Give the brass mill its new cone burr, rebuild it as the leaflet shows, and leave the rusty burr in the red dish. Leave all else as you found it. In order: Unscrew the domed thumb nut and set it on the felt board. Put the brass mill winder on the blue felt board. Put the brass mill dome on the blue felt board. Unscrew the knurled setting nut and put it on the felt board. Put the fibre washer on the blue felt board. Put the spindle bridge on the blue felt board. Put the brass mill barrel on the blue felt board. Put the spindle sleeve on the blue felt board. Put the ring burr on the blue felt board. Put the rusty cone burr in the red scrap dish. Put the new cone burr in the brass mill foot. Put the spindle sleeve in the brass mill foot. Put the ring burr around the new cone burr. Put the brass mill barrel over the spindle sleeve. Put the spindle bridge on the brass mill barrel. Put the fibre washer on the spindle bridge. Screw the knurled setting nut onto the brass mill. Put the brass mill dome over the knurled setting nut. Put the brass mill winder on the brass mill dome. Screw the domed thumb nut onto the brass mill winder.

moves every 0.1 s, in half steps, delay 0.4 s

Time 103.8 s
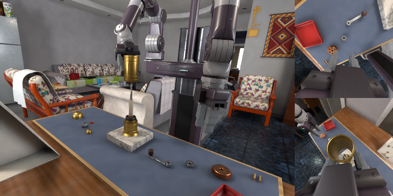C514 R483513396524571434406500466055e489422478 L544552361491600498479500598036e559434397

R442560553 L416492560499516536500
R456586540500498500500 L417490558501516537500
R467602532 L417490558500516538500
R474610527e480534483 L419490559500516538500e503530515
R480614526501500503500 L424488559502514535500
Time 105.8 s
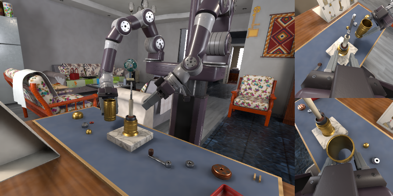C514 R457566421526571434407500463055e459461475 L498546394430571507510500599036e556444418

L500502504
hold
L498502504
hold
R498504504 L496502503
R498522504 L481508506
R496542503 L464516508
R497548501 L445526510
R497542501 L435528511
R499532502 L445522510
R499520502 L465512506
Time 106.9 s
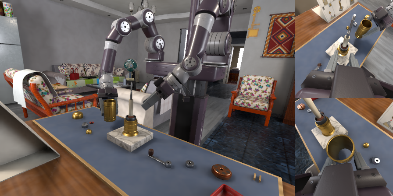C514 R457569421526571434407500463055e458465474 L496547395430571507510500599036e554446418

R499508502 L485506503
hold
hold
R499506502500500500519 L498502504500500500477
hold
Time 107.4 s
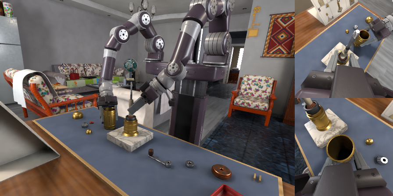C514 R456577421526570434407500463055e457472474 L484552396430571507510500599036e548451418

hold
hold
R497500505 L499498502500500500495
R493492517 L499484502
R488482532 L498464504
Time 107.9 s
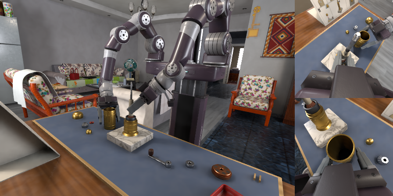C514 R456577420526570434407500463074e457472473 L483552396430571507510500599017e547452418

R480470551 L499434506
R475458564500500500484 L499410506
R480440555 L499398506
R490426531 L499398506
R509416505 L500404504
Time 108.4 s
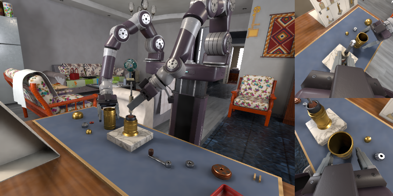C514 R454573426526570434407500463074e455468478 L483545396430571507510500600017e549446420

R524416485501500498500 L501408503
R543438462 L503422499
R559464443 L509440491
R569488434498502499500 L525478479
R571502434e546492472 L542518468500500500500e512496464
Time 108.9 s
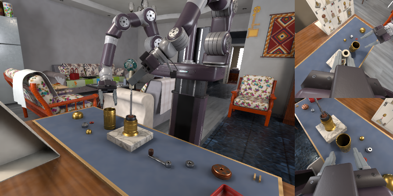C514 R453556433525571434407499464058e457454484 L483521396430571507510500600017e555430425

R575512435 L553554460500498500500e508516450
R572516436 L558576458
R556518453 L558590463498496499500
R535510469 L557592465
R516508486 L554596465498494499500
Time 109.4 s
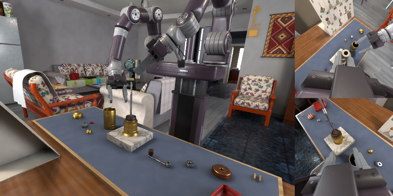C514 R469550417524571434406500465058e470446477 L491514391429570507510500599017e559423425

L550596465
L547598466
L545596467498496499500
L546598468
L544596471498496499500
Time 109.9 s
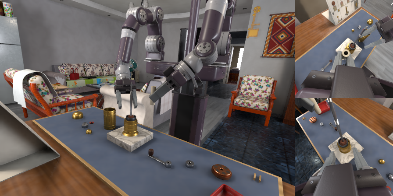C514 R480553408524571434406500465058e479449470 L507540379429570506508500600017e561440409

L532582483
L517560493
L506532501
L503512504
hold
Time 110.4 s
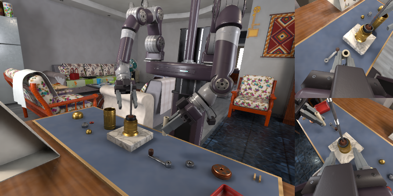C514 R480553408524571433406500465058e479449470 L517564371429570505506500600017e565460398

hold
hold
hold
R504506484 L498520504
R510512464 L498540504
R515520447 L499548502
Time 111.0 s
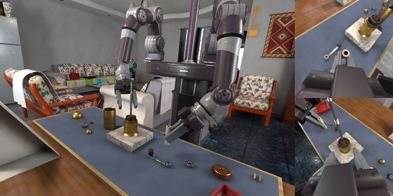C514 R480553408524571433406500465058e479449470 L519568371429570504505500600017e566463397

R517524439500502500500 L499544502
R516522452 L500530504
R510514472 L500518504
R504504488 L500508504
hold
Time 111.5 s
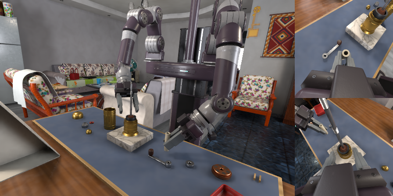C514 R483556399525571434406500465058e480452466 L518575371429570504506500600017e565469396

hold
R498502504500500500479 L498500504500500500519
hold
hold
hold
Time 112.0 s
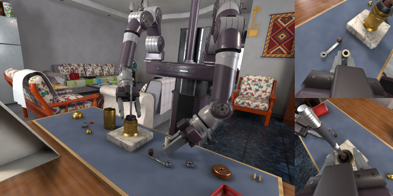C514 R485558393524571433406500466058e482456461 L519579371429570504505500600017e565473395

R499498502 L503498504
R499486502500500500494 L512490502
R497466501 L527478501500500500508
R499438502 L543458500
R499414502 L546442502
R499402502 L521428511
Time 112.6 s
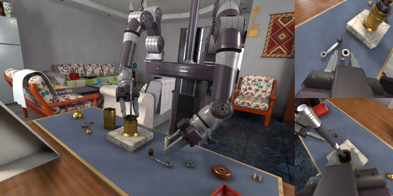C514 R485557393524571434406500466041e482455462 L520578371429570504505500600036e566472395

R496402503 L485426524501502498500
R496404503 L449436541501504498500
R496404503 L426448554500506500500
R499412502 L417464563
R500422504 L416474564502504501500
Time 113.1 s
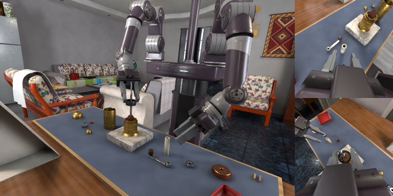C514 R485538393523571433406499466041e485442466 L527565372429570503505500600044e571462397

R490438515e516472508 L416482569502506501500e461486527
R476448528e511482510 L417486567e461490527
R458464550 L434492553499504502500
R439480572500504500500 L455498535
R429492583 L476500519
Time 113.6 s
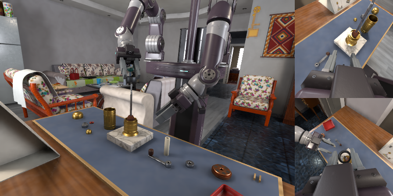C514 R485516394524571433406500466041e489425475 L509554386430571506508500600044e561450408

R427500588500504500500
R427512586
R430526585502504501500 L498502504
R440552575503504499500
R450574564503504499500
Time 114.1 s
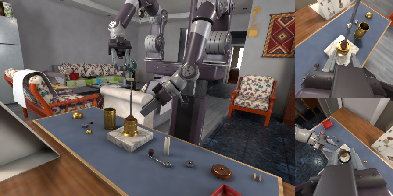C514 R470509412523570432405500468041e486419487 L496552395430571507510500599044e553449415

R460592554502504501500
R468602544502506501500
R473608533
R477610526499504502500
R481610519499504502500
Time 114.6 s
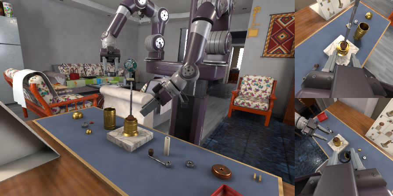C514 R456522429521570432404500471041e475426490 L496552395429570507510500599044e553449415

R484614517502506501500
R485614515502506501500
R487610516e468580483
R493586514e482564486 Le507502490
R497562510
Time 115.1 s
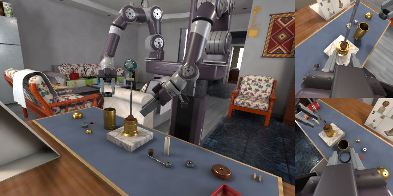C514 R451547435519570431404501473041e465443489 L496552395429570507510500599044e553449415

R498530504
R499512502
hold
R498502504
R496504503 L495502502
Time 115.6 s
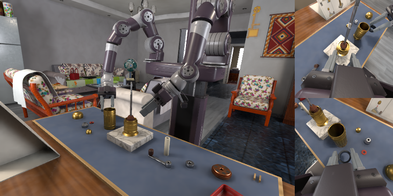C514 R449569437518571431403500475041e456463487 L496552395430571507510500599044e553449415

R497522501 L481506501
R498540499 L462514503
R497546501 L445524505
R496542503 L435528507
R496530503 L446522508
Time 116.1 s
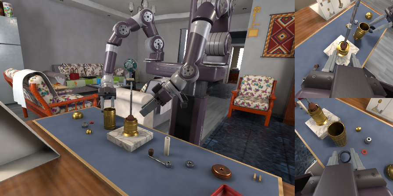C514 R449569437517571432403500475041e456464487 L496552395429570507510500599044e553449415

R497518501 L466512505
R499510502 L485506503
hold
hold
R499504502500500500517 L499500502500500500480
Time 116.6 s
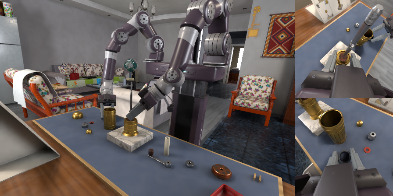C514 R449579437518571432403500475041e455473486 L482558396430571508511500599044e545455415

hold
L498502504
R499502502
R498500504 L499500502
R494494515 L499486502500500500494
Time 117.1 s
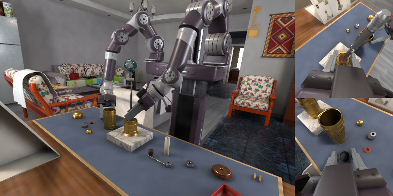C514 R449580437517571431403500476058e455474486 L481558396430571508511500599028e544456415

R489486530 L499468502
R485476553 L499438502
R482470565500500500486 L499416502
R473474547 L500404500
R462482512500502500500e504482505 L499402497e527420510
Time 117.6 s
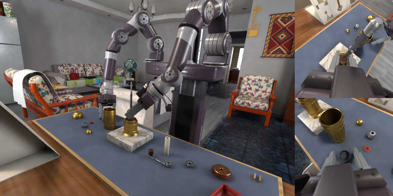C514 R449578438517571431403500476058e455473487 L481556396430571508511499599027e544455416

R450494471501504498500 L498402499
R439502443500506500500e487502457 L498404499e522454505
R433508431500506500500 L498414499
R432508432500506500500 L501422498
R446508449500506500500 L509434487498498499500
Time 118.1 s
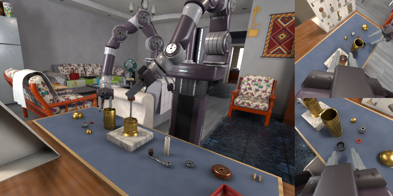C514 R442572447516571431403500477044e453467495 L481533396429570508510500599027e549439420

R464508465 L522448471498496499500
R482504484499504502500 L542470450500494500500
L558492429500492500500
L566516422500492500500
L567530420498490499500
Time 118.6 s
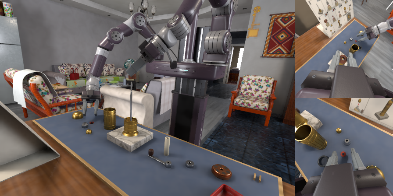C514 R427573431514571431402501481044e447473485 L484512392429571506509500600027e557423426

L565542424498484499500
L566548426498482499500
L565554428498482499500
L566560426499484497500
R497502501 L563562427498486499500
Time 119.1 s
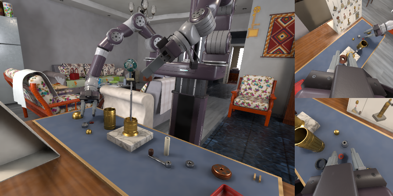C514 R426573430513571430402500482044e447473485 L500516372429570501501500600027e563426417

L561562428498486499500
L560560430498486499500
L560560430498486499500
L559562431498486499500
L557562431498486499500
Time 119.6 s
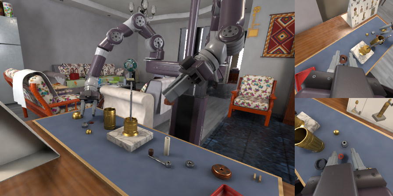C514 R426573430512571430402500482044e447473485 L515529355429570493489500599027e567434406

L557562431498486499500
L559562431498486499500
L560562432498486499500
L560560434498488499500
L553560442498488499500
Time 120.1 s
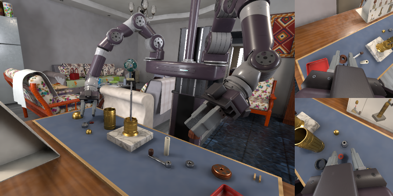C514 R426573430512571430402500482044e447473485 L530544336431570485478500598027e573449393

L542556454498488499500e530572459
L527552474e524560467
L515544490
L504528500
L500508504
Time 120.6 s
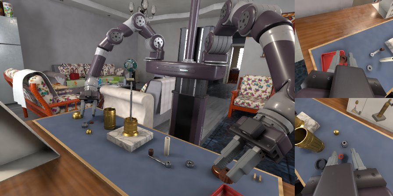C514 R426573430512571430402500482044e447473485 L545561318433570478468499595027e582470381

hold
hold
hold
hold
L500498504
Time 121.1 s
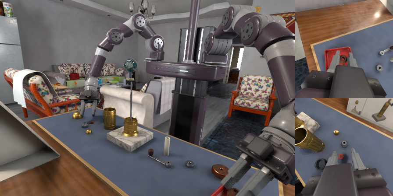C514 R426573430512571430402500482044e447473485 L547568316433571476467500594027e583475379

L500496504
hold
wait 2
R496510486 L504518502
R494520468 L509538500
R498526452 L512546499
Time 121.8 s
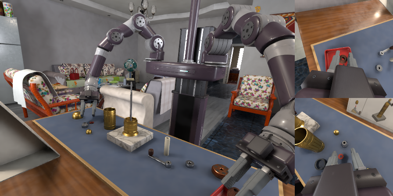C514 R426573430512571430402500482044e447473485 L547567316433571476467500594027e583475379

R506528446 L510542498
R507520456 L506530501
R506512472 L503518504
R502506488 L500506504
R499504497
